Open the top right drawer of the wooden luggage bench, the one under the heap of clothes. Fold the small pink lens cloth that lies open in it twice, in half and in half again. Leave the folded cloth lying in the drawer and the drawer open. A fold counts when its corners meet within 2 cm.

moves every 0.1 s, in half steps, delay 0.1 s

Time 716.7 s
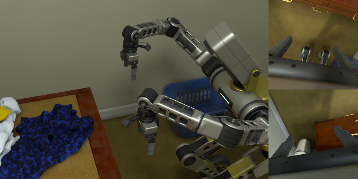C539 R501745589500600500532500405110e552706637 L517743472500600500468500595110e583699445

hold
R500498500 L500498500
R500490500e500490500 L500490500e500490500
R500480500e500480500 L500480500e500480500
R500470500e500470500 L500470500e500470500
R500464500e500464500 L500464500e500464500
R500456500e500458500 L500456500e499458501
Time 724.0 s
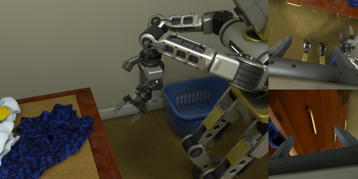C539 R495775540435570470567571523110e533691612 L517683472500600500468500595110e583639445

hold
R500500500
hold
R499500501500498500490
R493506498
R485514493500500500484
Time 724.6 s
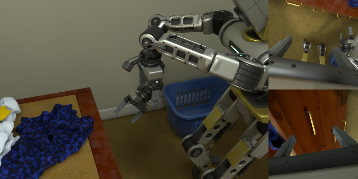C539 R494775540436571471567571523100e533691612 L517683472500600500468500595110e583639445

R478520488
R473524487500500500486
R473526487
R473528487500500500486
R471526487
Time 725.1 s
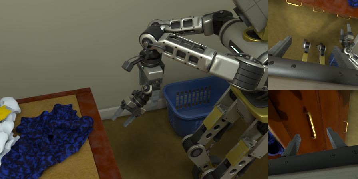C539 R487782536436571471567571522058e533695605 L517683472500600500468500595110e583639445

R473526487500500500485
R473526487
R472528488501500501489
R472528488
R472528485e502516462
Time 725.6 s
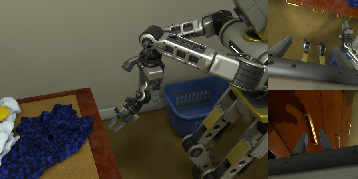C539 R480789533435570471567571523032e533700599 L517683472500600500468500595110e583639445

R471530487
R469530488
R475528488
R480522491
R490512496
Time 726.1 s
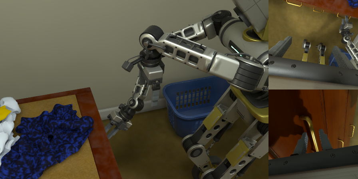C539 R472798529435570471567571523032e536707587 L517683472500600500468500595110e583639445

R496504498
hold
R500500500500500500469
hold
hold
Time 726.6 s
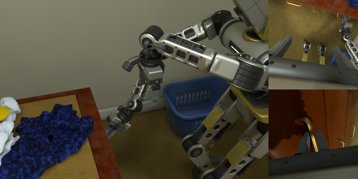C539 R472798528435570471567571523010e536708586 L517683472500600500468500595110e583639445

hold
hold
R510500504
R522500509
R545502515
R563502523500500497500
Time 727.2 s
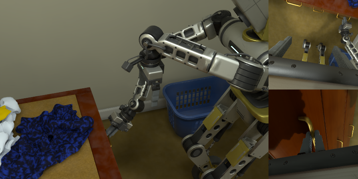C539 R477798530435570471567571523010e536707591 L517683472500600500468500595110e583639445

R583502529503500492500e497486552
R598502533503500486500e496480548
R607504536505500485500
R608504538505500482500
R608504538506500480500
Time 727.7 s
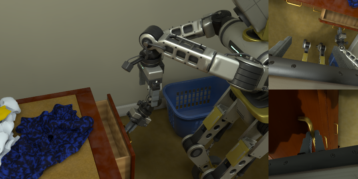C539 R503798539443577473573563525010e536704605 L517683472500600500468500595110e583639445

R610504539506500480500e506492535
R612504539506500483500e508496531
R612504539506500483500e519510540
R611504541507500482500e526518544
R610504539507500482500e523516536
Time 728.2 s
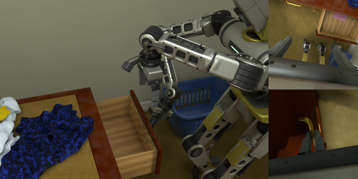C539 R533798549455586477582550528010e540706615 L517683472500600500468500595110e583639445

R598504536505500485500e518512524
R583504531503500489500e515512516
R560504525
R542504518
R522504512503502497500
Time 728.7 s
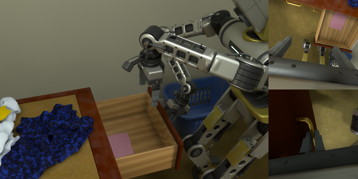C539 R552798555461590478585544529010e544709620 L517683472500600500468500595110e583639445

R511504509
hold
hold
R500500500500500500500
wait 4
R501502501500500500520
R501504504501500499500
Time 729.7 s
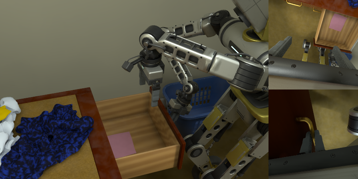C539 R553798556461590479585543529010e545709620 L517683472500600500468500595110e583639445

R503504506
hold
R504492502
R507476502e510498519
R511452503503502494500e509488527
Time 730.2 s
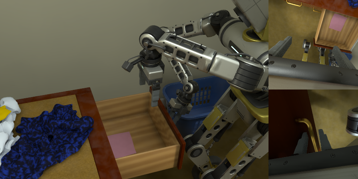C539 R554798556462590479585543530030e545709621 L517683472500600500468500595110e583639445

R514428506507502487500e495466524
R513414505510500482500e481448515
R513412505513502473500e474440505
R507412502516502468503
R499412499518502466500
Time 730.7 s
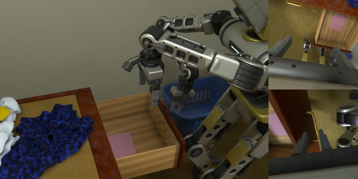C539 R557777558478597488592525531031e543699626 L517683472500600500468500595110e583639445

R473432490516500471508
R437462475510500479500
R412484463506500486508
R402494461503500492500
R402498461502500496500
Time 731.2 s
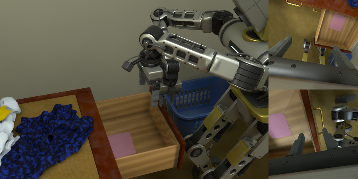C539 R540764551499600499594501533049e535686620 L517683472500600500468500595110e583639445

R400500463501502499500
R399502461e480492450
R399502461
R400500463
R400500463
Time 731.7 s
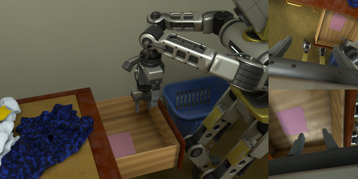C539 R512764540500600500595500532049e530685606 L517683472500600500468500595110e583639445

R403502465
R409502466
R427502473
R454502483
R476500492
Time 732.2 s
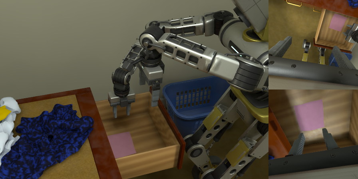C539 R491764531500600500595500532049e529688589 L517683472500600500468500595110e583639445

hold
hold
hold
R500502500
R500508500e500502497 L500506500e500506500
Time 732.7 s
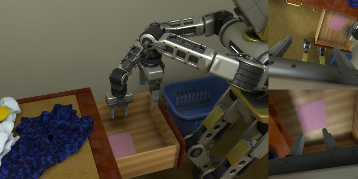C539 R490764531500600500595500532049e529688588 L517683472500600500468500595110e583639445

R500520500e500514497 L500518500e500520500
R500532500e499530499 L500532500e500532500
R500542500e500540497 L500544500e500540500
R500550500e502546496 L500552500e500544497
R500548500e500544497 L500548500e500544497
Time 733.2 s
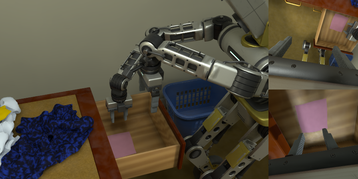C539 R490774531500600500595500532049e529697588 L517693472500600500468500595110e583648444

R499540501e500540500 L500540500e500540500
R499536501e500540500 L500536500e500538500
R500536500e500538500 L500536500e500536500
R500538500e499536499 L500538500e500538500
R500538500e499538499 L500538500e500538500
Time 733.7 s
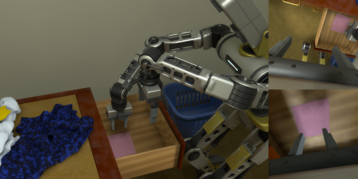C539 R490784531500600500595500532049e529705588 L517703472500600500468500595110e583657444

R500536500e500538500 L500534500e500536500
R500534500e500536500 L500534500e500536500
R500536500e500536500 L500536500e500536500
R500536500e500536500 L500536500e500536500
R500534500e500534500 L500534500e501536501
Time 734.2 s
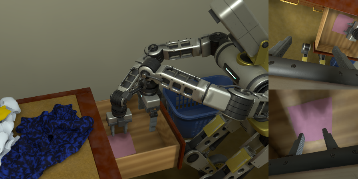C539 R490795531500600500595500532049e529718588 L517714472500600500468500595110e583669444

R500532500e499534501 L500532500e501536501
R500526500e497532503 L500526500e501532504
R500512500 L500512500e501518504
R500502500
hold
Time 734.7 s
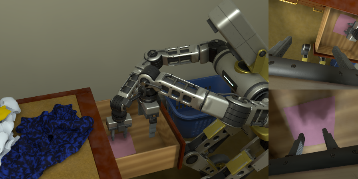C539 R490800531499600500595501532049e529724588 L517719472500600500468500595110e583675445

hold
hold
R499516499
R496532496501500499500
R496544496
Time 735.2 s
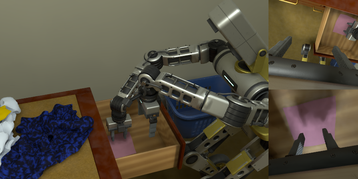C539 R490804531500600500595500532049e529726586 L517719472500600500468500595110e583675445

R496546496
R497540497
R500528497
R500514500
hold
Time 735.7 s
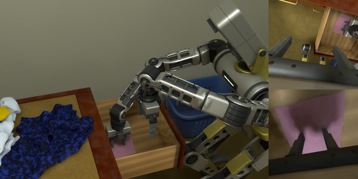C539 R489813530500600501595500532049e531731582 L517719472500600500468500595110e583675445

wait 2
R500502500
R500504500497502500500
hold
R500506500
hold
R499506501500500500494
